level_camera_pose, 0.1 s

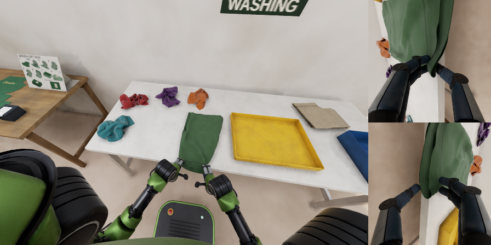R 121 767 234, -14 65 74, -6 -76 65, 37, tips 0 -28 146, 12 26 147, -12 26 147. L -18 762 280, 35 66 66, -24 75 -62, 0, tips 0 9 146, 12 -7 147, -12 -7 148. Base. Head 8 52. Camera 790, 0 79 62, 100 0 0
R530692308486565574494424565037t500500500i500500500m500500500 L496691320535566566476575438000t500500500i500500500m500500500 B500500500 E500500

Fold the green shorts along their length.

R530694310486565574494424565050t500494500i500506500m500506500 L495691320t500466478i500527485m500528484
